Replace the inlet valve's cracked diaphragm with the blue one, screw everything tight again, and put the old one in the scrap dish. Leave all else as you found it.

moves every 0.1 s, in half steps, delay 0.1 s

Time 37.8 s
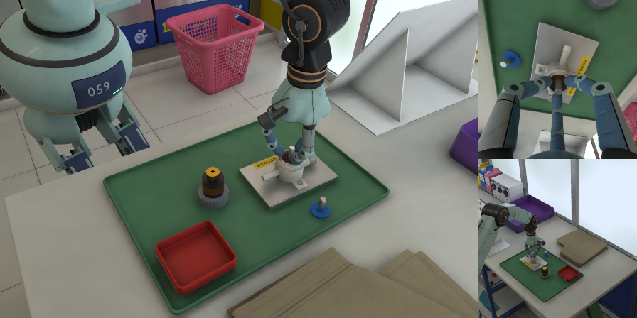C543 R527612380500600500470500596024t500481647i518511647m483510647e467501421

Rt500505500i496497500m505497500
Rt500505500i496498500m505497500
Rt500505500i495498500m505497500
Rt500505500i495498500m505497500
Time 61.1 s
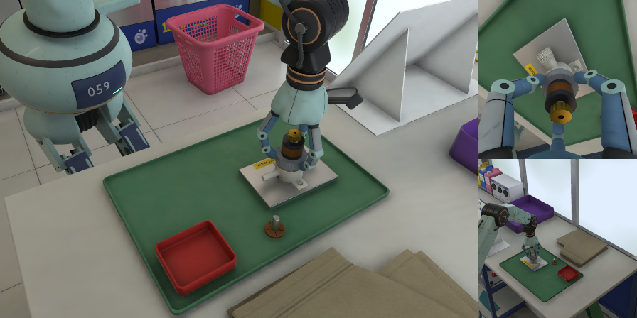C543 R527613382500600500442500418050t500471646i531518646m472519646e467501422

R503502497499614501500
R503502497500614500500
R501502496500610500500
R501502496499596501500
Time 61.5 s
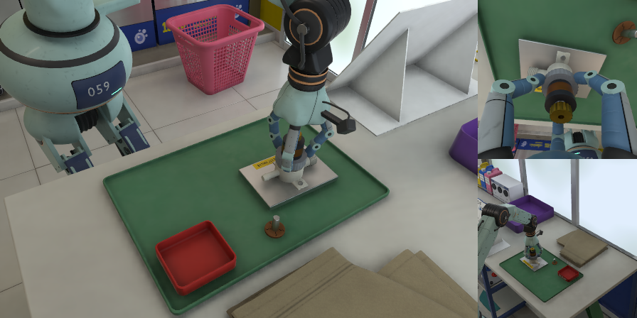C543 R528613381500600500400500492050t500471646i530519646m471518646e468502421

R500502497499576501500
R500502497500544500500
hold
R500500500
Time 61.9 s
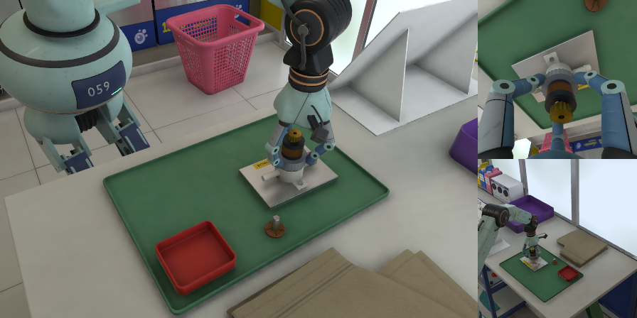C543 R528613381500600500407500537050t500471646i530519646m471518646e468502421

hold
R500502500t500517494i473486488m526487489
Rt500506498i490495497m509496497
Rt500499500i501500500m499501500
Rt500497500i502501500m498502500
Rt500495500i504502500m496502500
Rt500490500i506503500m494503500
Ri504502500m496501500
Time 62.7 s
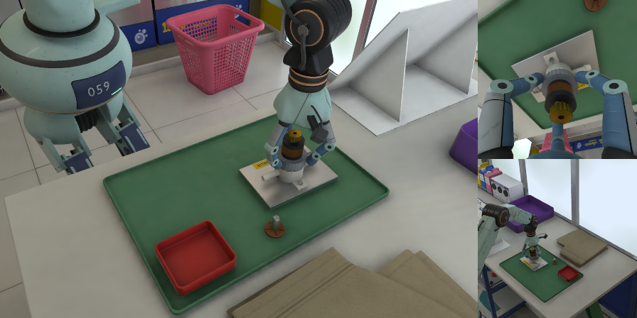C543 R528613381500600500407500537059t500466646i534521646m467520646e468502421

Rt500495500i501499500
R500500500500496500500
R500500500500470500500
R500502500500438500500
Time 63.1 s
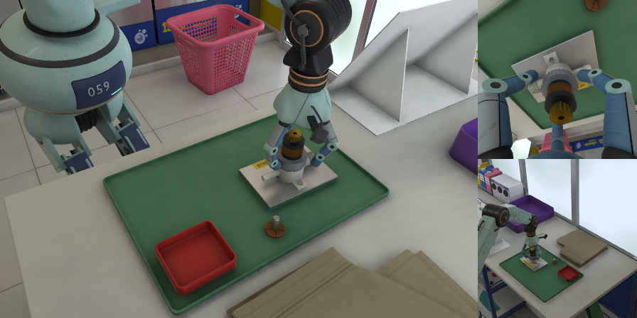C543 R528613381500600500407500536067t500459646i536521646m464521646e468502421

R500502500500414500500
R499500501500402500500
R499498501501396499500
R500500500503394500500
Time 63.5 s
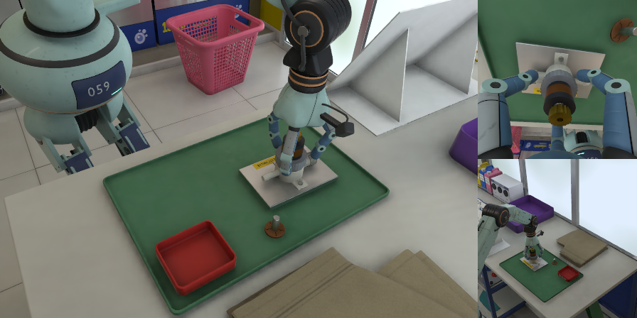C543 R528614381500600499403500476067t500459646i536521646m464521646e468502421

R499500499500394500500
R499500499500394500500
R500500500500392500500
R500502500503394500500
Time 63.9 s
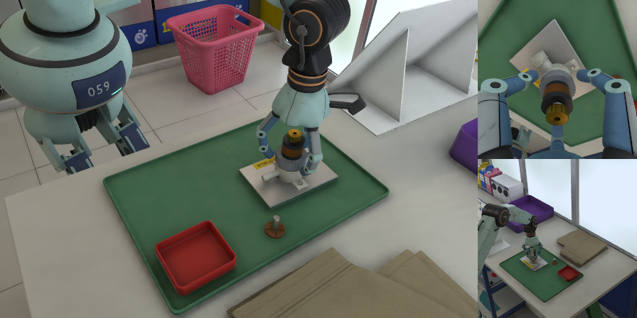C543 R527613381500600500451500413067t500459646i536521646m464521646e468502421

R499500501503392500500
R499500501500394500500
R500500500500394500500
R500500500500396500500
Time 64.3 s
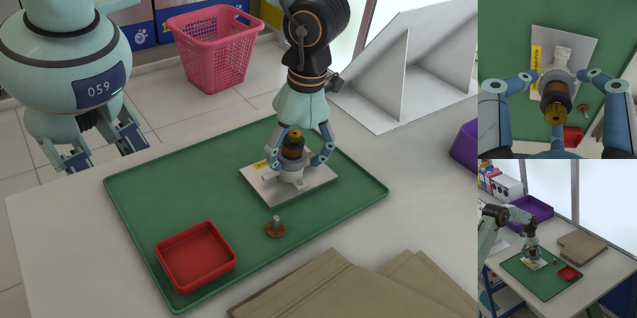C543 R527614381500600500530500405067t500459646i536521646m464521646e467502421

R499500499500396500500
R500500500503394500500
R500500500503392500500
R500500500500394500500
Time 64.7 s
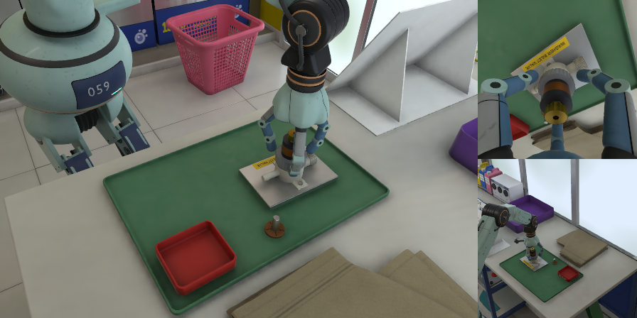C543 R527614381500600500590500456067t500459646i536521646m464521646e467502421

R499500501500394500500
R499500501500394500500
R500500500500394500500
R500500500500394500500
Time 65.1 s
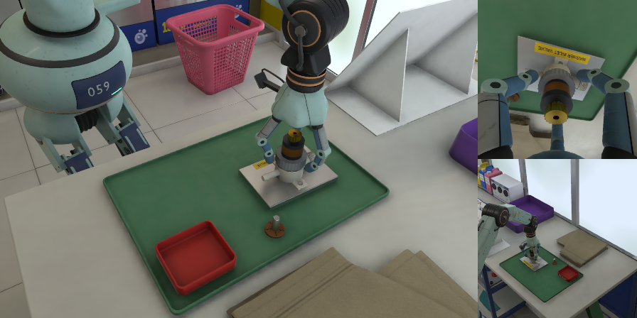C543 R527614381500600500593500536067t500459646i536521646m464521646e467502421

R500500500500396500500
R500500500500394500500
R500500500501394501500
R499500501501394501500
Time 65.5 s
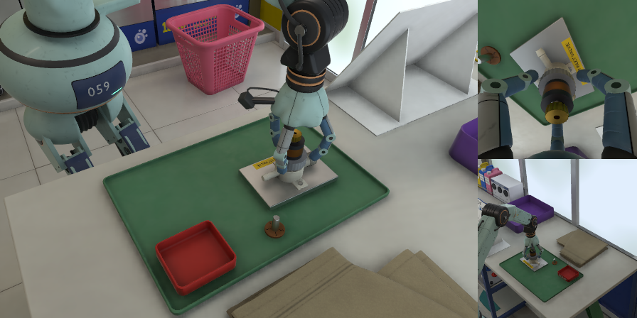C543 R527614381500600499539500592067t500459646i536521646m464521646e467502421

R499500501501394499500
R499500499501396499500
R499500499500410500500
R500500500500424500500
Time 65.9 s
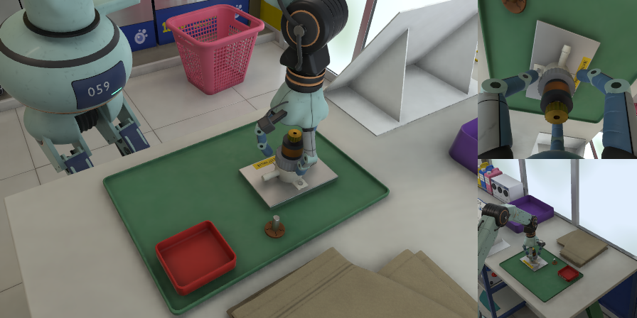C543 R527614381500600500460500592067t500459646i536521646m464521646e467502421

R500500500500456500500
R500500500500486500500
hold
hold
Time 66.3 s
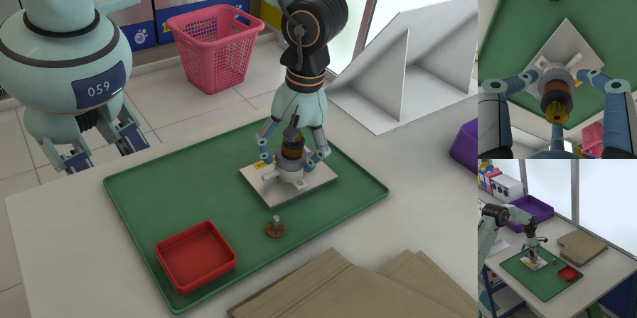C543 R527614381500600500430500572067t500459646i536521646m464521646e467502421

Rt500504500i496498500m504498500
hold
Rt500504500i496498500m504498500
Rt500504500i496498500m504498500
Rt500504500i496498500m504498500
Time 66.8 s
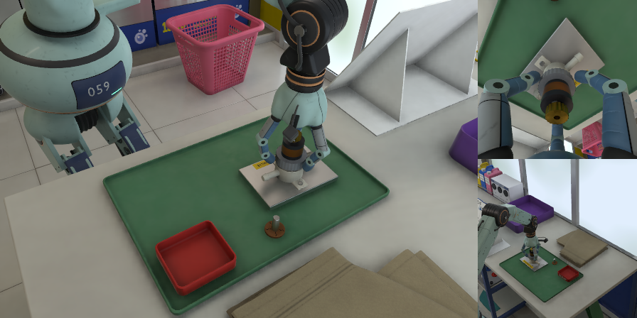C543 R527614381500600500430500572058t500463646i532519646m468519646e467502421

Rt500499500i496498500m504498500
Ri499499500m499500500
Rt500509498i489494497m510493497
Rt500519495i478487491m522487491
Rt500525491i470483485m530483485
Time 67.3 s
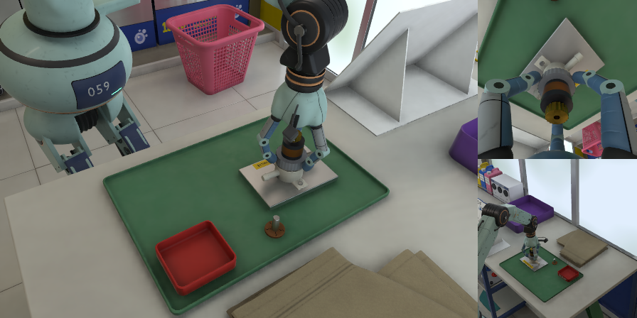C543 R527614381500600500430500572053t500465646i529517646m470517646e467502421

R500500500500516500500
R500500500500546500500
R500502500500574500500
R500502500500594500500
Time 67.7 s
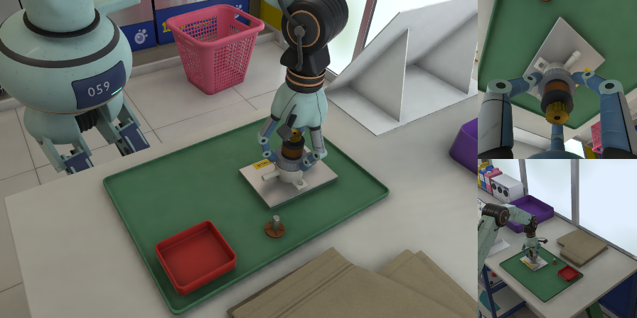C543 R527614381500600500443500582051t500466646i529516646m471517646e467502421

R500500500500602500500
R499500501499606501500
R499500501499608501500
R499500501500608500500
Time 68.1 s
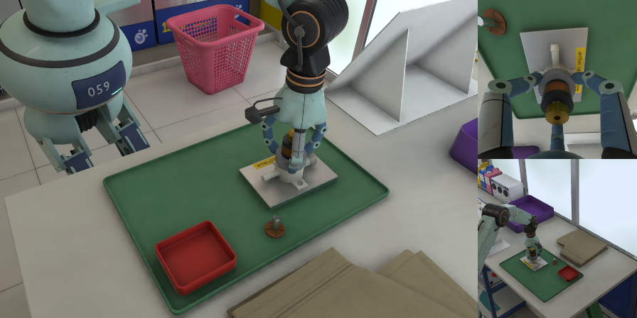C543 R527614381500600500515500599051t500466646i528517646m471516646e467502421

R499500501500606500500
R500500500500606500500
R499500501499606501500
R499500501499608501500
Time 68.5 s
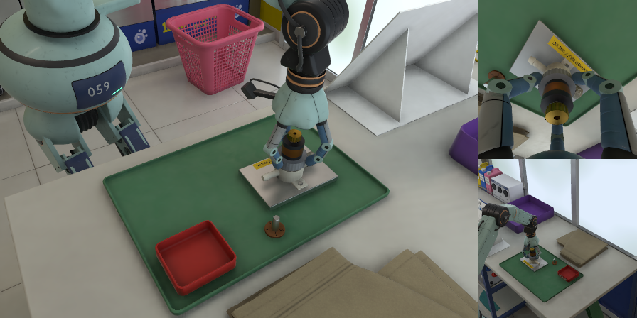C543 R527614381500600500582500557051t500466646i528517646m471516646e467502421

R499500501500608500500
R499500501500608500500m529485486
R501500501499606501500
R501500501499606501500
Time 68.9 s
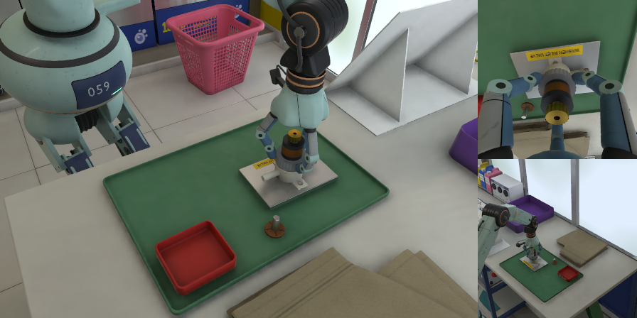C543 R527614381500600500598500479051t500466646i528517646m471517646e467502421

R500500503500608500500
R501500501500608500500
R501500501499608501500
R501500501499604501500
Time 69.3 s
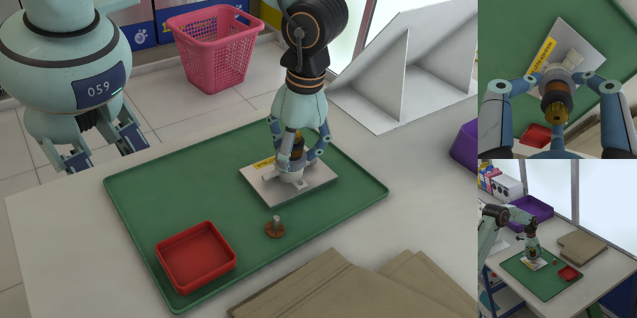C543 R527614381500600500551500414051t500466646i528517646m471517646e467502421

R501500501500606500500
R500500500500608500500
R500500500499608501500
R501500501499606501500
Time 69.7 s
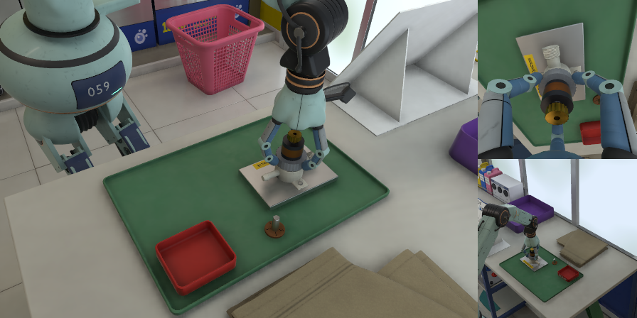C543 R527614381500600500472500404051t500466646i529517646m472517646e467502421

R501500501499606499500
R500500500499606499500
R500500500500606500500
R500500500501606501500
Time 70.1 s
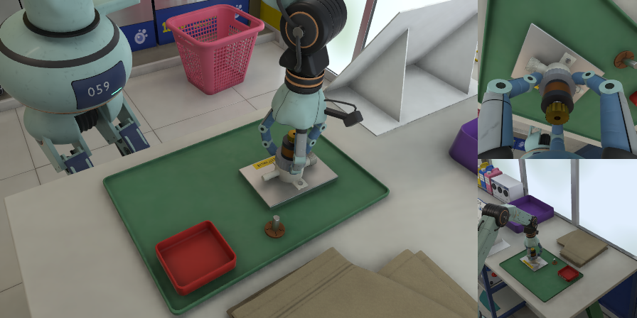C543 R527614381501600499411500454051t500466646i529517646m472517646e467502421

R500500500500598500500
R500500500499584501500m529486486
R500500500500558500500
R500500500500528500500
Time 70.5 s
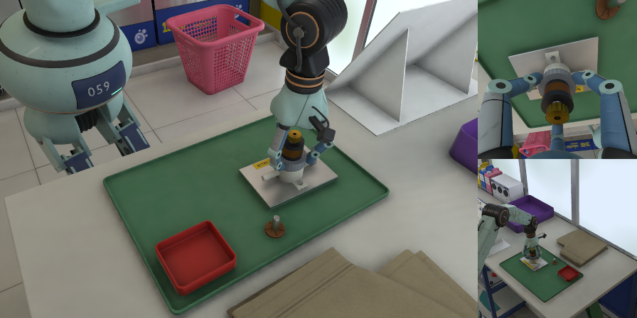C543 R527614381500600500403500526051t500466646i529517646m472517646e467502421

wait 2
Rt500517494i477488490m523489490
Rt500506499i492496498m508496498
Rt500499500i501500500m499500500
Rt500497500i502501500m497501500
Rt500495500i504502500m496502500
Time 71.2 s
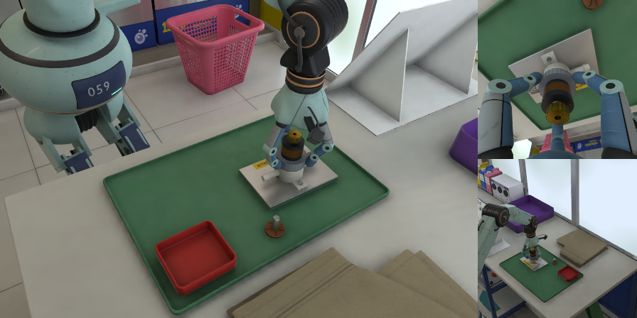C543 R527614381500600500407500537053t500465646i530517647m471518646e467502421

Rt500494500i505503500m495503500
Rt500496500
Rt500499500
R500500500500494500500m499500500
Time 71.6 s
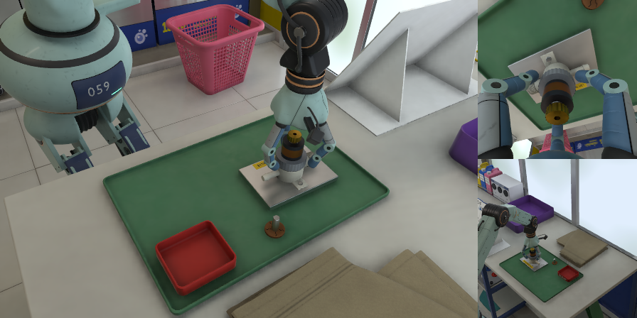C543 R527614381500600500407500537065t500459646i535520647m466520646e467502421

R500498500500470500500
R500498500500440500500
R500498500500414500500
R500500500501400499500
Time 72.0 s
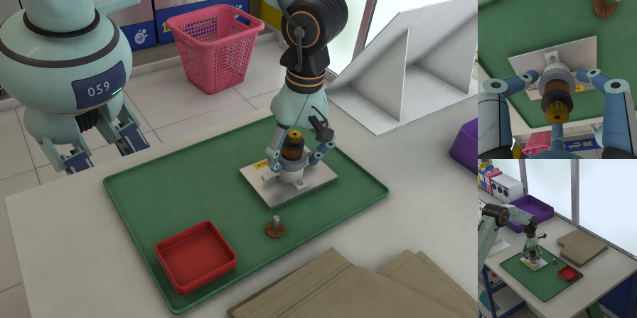C543 R527614381500600500401500514066t500459646i536520647m465520646e467502421

R500500500503396500500
R500500500501396501500
R500500500500394500500
R500500500501392499500
